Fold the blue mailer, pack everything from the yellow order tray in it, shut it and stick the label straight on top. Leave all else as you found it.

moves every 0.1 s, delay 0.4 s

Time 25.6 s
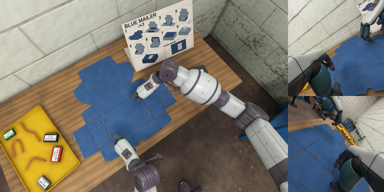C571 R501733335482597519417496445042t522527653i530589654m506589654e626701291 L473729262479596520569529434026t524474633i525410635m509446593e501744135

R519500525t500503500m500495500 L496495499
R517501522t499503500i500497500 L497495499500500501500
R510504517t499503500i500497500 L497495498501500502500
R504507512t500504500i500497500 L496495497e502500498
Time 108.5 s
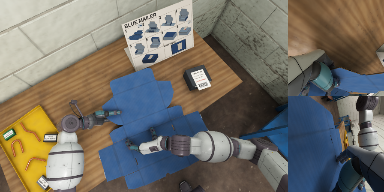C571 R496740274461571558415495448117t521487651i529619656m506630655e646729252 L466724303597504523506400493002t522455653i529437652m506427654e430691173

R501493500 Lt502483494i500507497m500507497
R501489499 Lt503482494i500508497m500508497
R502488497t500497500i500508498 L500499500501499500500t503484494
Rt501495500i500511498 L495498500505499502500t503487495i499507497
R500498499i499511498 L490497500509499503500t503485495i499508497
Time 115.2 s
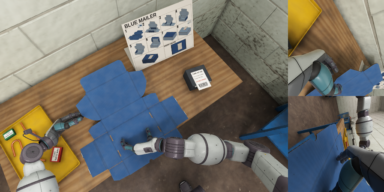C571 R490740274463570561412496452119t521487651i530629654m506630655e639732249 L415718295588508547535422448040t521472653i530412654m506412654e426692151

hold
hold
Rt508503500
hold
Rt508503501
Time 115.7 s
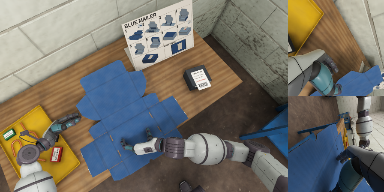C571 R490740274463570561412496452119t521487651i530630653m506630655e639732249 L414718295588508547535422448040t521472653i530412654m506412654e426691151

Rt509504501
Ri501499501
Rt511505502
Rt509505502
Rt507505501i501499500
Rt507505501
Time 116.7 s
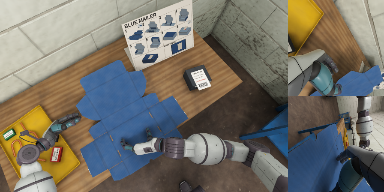C571 R490740274463570561412496452119t521487651i530629654m506630655e638732249 L414718295588508547535422448040t521472653i530412654m506412654e426691151

Rt505503501
Ri501504499
hold
Ri501504499
hold
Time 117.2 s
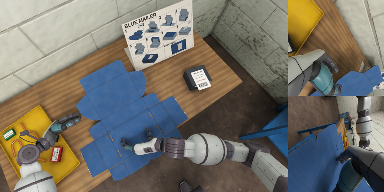C571 R490740273463570561412496452119t521488651i530627654m506630655e639732249 L414718295588508547535422448040t521472653i530412654m506412654e426691151

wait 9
Ri502501500
hold
hold
hold
hold
hold
hold
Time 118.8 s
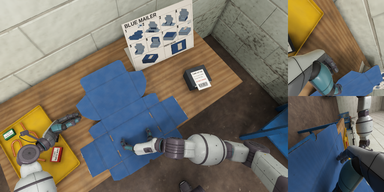C571 R490740273464570561412496452119t520489651i530630653m506630655e638733249 L414718295588508547535422448040t521472653i530412654m506412654e426691151

hold
Ri501500500
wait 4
R499505501 L495504508495500495500t500496500i500502500m500503500
R499507501 L490508515491499491500t500495500i500505500m500506500
Ri501499501 L488508520489498490500i500509500m500504500
L490509519488498490500t500495500i500505500m500505500
L492507518488498490500t500493500i500505500m500504500
L495509516488499491500t500490500i500504500m500506500
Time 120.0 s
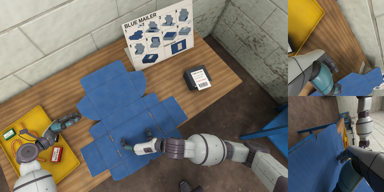C571 R490740273464570561412496452119t520488651i530630653m506630655e638733249 L412719297588506547531418451037t521471653i530413654m506413654e426691153

Rt506503501 L501508515487500492500t500491500
L508508515486500492500t500497500i500504500m500504500e503486530
Ri502500500 L514508516485500493500t500497500i500504500m500504500
L517507516485501493500t500497500i500504500m500504500
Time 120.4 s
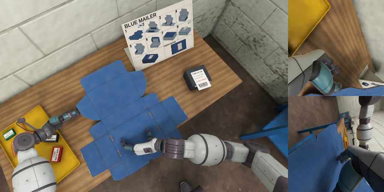C571 R490740273464570561412496452119t520488651i529629654m506630655e638733249 L409722304587500549519407467023t522464653i530420654m506420654e427687169

L524507516486503493500i500504500m500504500
Ri502501500 L530508515486505494500t499500500i501500500m500500501
L533508514487505494500t500493498i500505499m500502499
L532506514488505494500t500499500i500501500m500501500
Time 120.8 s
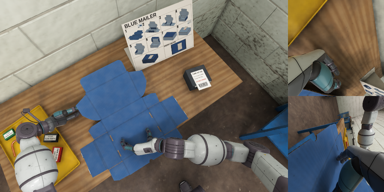C571 R490740273464570561412496452119t520488651i529629654m506630655e638733249 L413725310587500549507401487012t522457653i530425654m506425654e429682182

L531506511490506496500t500498499
L530504509491506497500t501492497i500505498m500504499
Ri503500500 L530504506492505497500t500501501i500500501m500501500
L528504506493505497500t500499500i500501500
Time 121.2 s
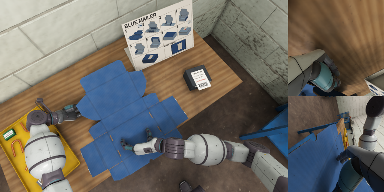C571 R490740273464570561412496452119t520488651i529630653m506630655e638733249 L426728316590500544496400507004t521453652i530429654m506427654e434679195

L517503503t500495499i500504499m500502500
L506501502t500503501i500499500m500500501
L499502500
hold
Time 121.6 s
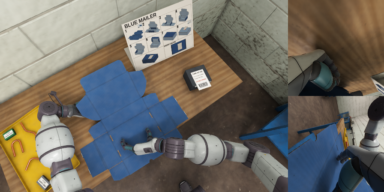C571 R490740273464570561412496452119t520488651i530630653m506630655e638733249 L441730319593500536492403521001t522451652i530430655m506430654e441679206

Ri502499501
hold
hold
hold
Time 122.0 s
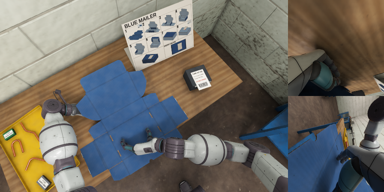C571 R490740273463570561412496453119t520488651i530630653m506630655e639733249 L442730319594500535492403522002t521453653i530430654m506430655e442679206

L499501501
hold
hold
hold
hold
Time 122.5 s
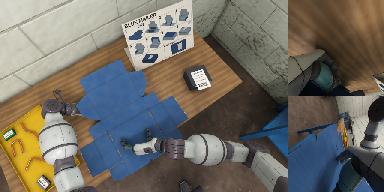C571 R489740273463570561412496453119t520488651i530629654m506630655e638733249 L442730319594500535492403522004t521454653i530430654m506430655e442679207

hold
hold
hold
hold
hold
hold
Ri502501500
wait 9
Ri502499501
hold
hold
L508502497499503500500
L516502494499506500500e497503494
L520502493499507499500
L521501493499506499500
Ri503502500 L522501493500505500500
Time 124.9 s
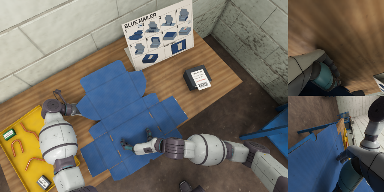C571 R489740273464570561412496453119t520488651i530629654m506630655e638733249 L442730319594500535492403522004t521454653i530430654m506430655e442679207

L519500492500504501500
L518499492500503500500
Ri503502500 L517499492500503500500
L516499492501503500500
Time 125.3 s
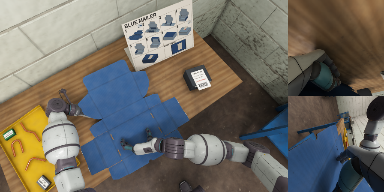C571 R489740274464570561412496453119t520488651i529628654m506630655e638733249 L451730315597500526493403524004t521454653i530430654m506430655e441682203

L516500492501503500500
L515500491503502501500
L514497492506501502500
Ri503503499 L511496491511501504500e489508472
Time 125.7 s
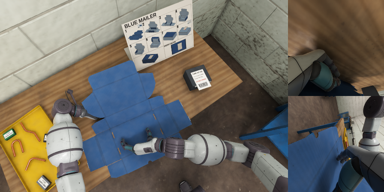C571 R490740274464570561412496453119t520488651i529630653m506630655e639733249 L457729312598500521495403524004t521454653i530430654m506430655e439684199

L508494491515500505500m500500499
Ri504504499 L508494490516500505500
L508494491516500505500m500499500
Ri504504499 L508495492513501505500
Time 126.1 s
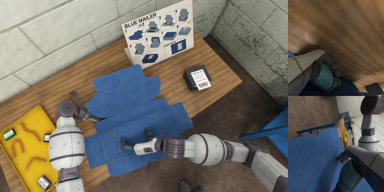C571 R490740274464570561412496453119t520488651i529628654m506630655e639733249 L463728307598501518497402518004t521454653i530430654m506430655e436688189

Ri504504499 L508497492510501505500
L508498492508502506500
L509498491506502507500
L509497492506502508500m500498501
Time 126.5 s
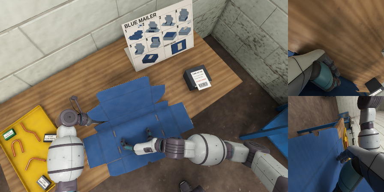C571 R490740274463570561412496453119t520488651i530629654m506630655e639733249 L465725303598503517504400497004t521454653i530430654m506430654e433691179

Ri503501500 L508496493505502508500
L507497496503501506500
hold
Ri503500500
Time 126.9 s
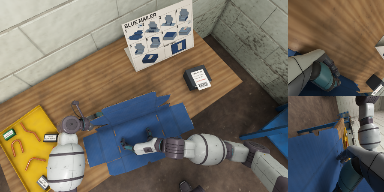C571 R490740274464570561412496453119t520487651i530631653m506630655e639733249 L468724298598508515511402482004t521454653i530430654m506430654e431693169

Lm499500500
hold
hold
hold
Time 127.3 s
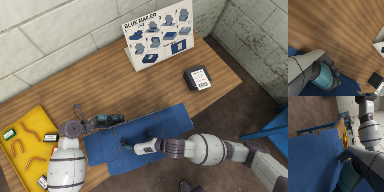C571 R490740274464570561412496453119t520487651i530631653m506630655e639733249 L469723296598511514514404477004t521454653i530430654m506429655e430693167

hold
Lm500501500
hold
Lm501501500
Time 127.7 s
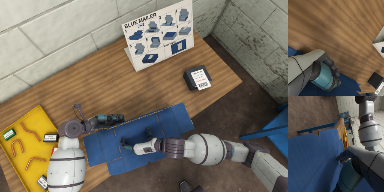C571 R489740274464570561412496453119t520487651i530629654m506630655e638733249 L469723296598511514514404477005t521454653i530430654m505429655e430693167

hold
hold
Ri504502500 Lm500501500
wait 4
Lm500501499
hold
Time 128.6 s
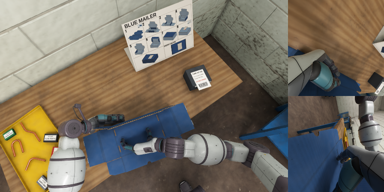C571 R489740274463570561412495453119t520487651i530630653m506630655e639733249 L469723296598512514514404477004t521454653i530430654m506430655e430693167

hold
Ri503500500
hold
Ri503499500
Lm499500500
Ri503497501 L501500502
R500507500500499500500i503493502 L499500502499501503500
R500507500501499501500i503491503 L497500501499503504500
Ri503490503 L495501500500504504500
R500507500501499501500i503488504 L493501499500505503500m500499500
R500507500i503487504 L496501500500506503500
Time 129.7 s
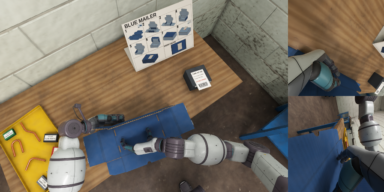C571 R489740274463570561412495452119t520487651i530631653m506630655e639733249 L469723296598512513515404477004t521454653i530430654m505430654e430693167

R501507500501500500500i502487503 L501501501500508503500
R501507501501500500500 L505501500500509503500m501500501
R502507501502500501500 L506500500500509504500e500491513
Ri503488503 L506500501500510504500m501499501
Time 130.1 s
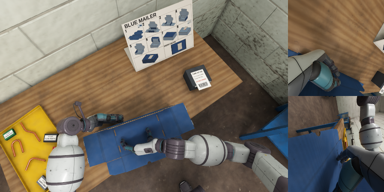C571 R489740273461568563413495452119t520487651i530628654m506630655e640733248 L468723296598516506517405475004t521454653i530430654m505430654e430691171

R501507502502500500500i503487503 L507500500501510504500m500499501
R501507502 L507502498502507505500
R501507502501500500500i503490502 L506502497503505505500
R501507502502500500500 L506501495505504505500m499498501
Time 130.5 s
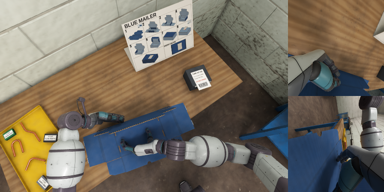C571 R489740273460565564413494452118t520488651i529623655m506630655e641733246 L470723295597521492518406473004t521454653i530430654m506430655e430688176

R501508502502500500500 L506501495506503505500
R501508502502500500500i503492502 L506501494506502505500
L506502494505502505500m500498501
R500507502501500500500 L507502494505502505500
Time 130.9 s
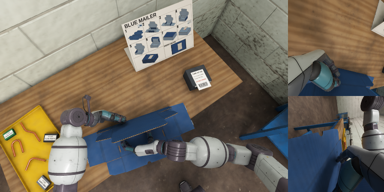C571 R490740273459563566413494452116t520488651i529620656m506630655e642733246 L472724294595528485522408467003t521454653i530430654m506431654e430687178

R500507502502500500500i503493501 L506502495505502505500m500498500
Ri503494501
Ri503495501
Ri503494501
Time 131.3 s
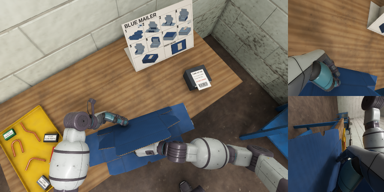C571 R490740273458561567413494451116t520489651i529621656m506630655e643734244 L475724291592537484528413459004t521454653i530430654m506430655e428687173

R500507502
Ri503494501 L500501500m500498501
Ri503493502
Ri503492502
Ri503493502
Ri503495501 Lm499499501
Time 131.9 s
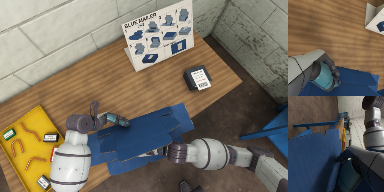C571 R490740273458559568413494451116t521489651i530621656m506630655e643734243 L476724290590541484530416455004t521454653i530430654m506429654e428687171

hold
Ri503496500
Ri503497500 Lm500500501
Ri503495501
Ri503496501
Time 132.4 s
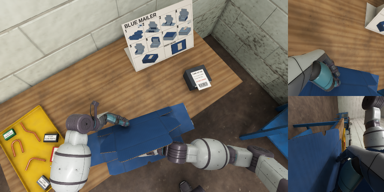C571 R490740273458559568413494451115t521489651i530621656m506630655e643734243 L476724290590541484530416455004t521454653i530430654m505429654e428687171

Ri502495501
Ri502494501
hold
Ri502493502
Ri502492502
Lm501499500
Ri502492502
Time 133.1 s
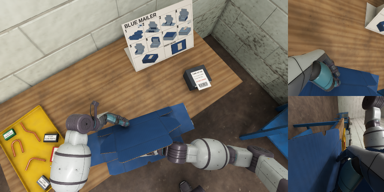C571 R490740273458559568413494451115t521490651i529621656m506630655e643734243 L476724290590541484530416455004t521454653i530430654m505430655e428687171

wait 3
Ri503493501 Lm499500501
hold
R500507501501500500500i503494501 L502502498503499503500
R500507501503500501500 L504503495505498506500
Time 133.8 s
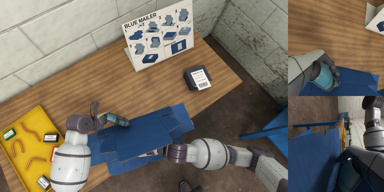C571 R490740273458559568413494451115t521490651i529620656m506630655e643734243 L476724290590541484530416455004t521454653i530430654m507430654e428687171

R501507501504500502500 L505503493506498506500
R501507501505500502500 L504504493506498506500m500498500
R500507501505500502500 L504504494506498507500
R500506501504500502500 L504505494506498507500
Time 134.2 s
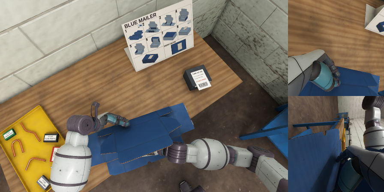C571 R490740273457557570413494451115t521490651i530620656m506630655e644734242 L477725289588545487534419452004t521454653i530430654m506431655e427688168

L504507493506498506500e495499483
L504508493505498505500m499497501
R500506502501500499500 L504509493504498506500m499496502
Ri502494501 L505510492504498506500m499495503
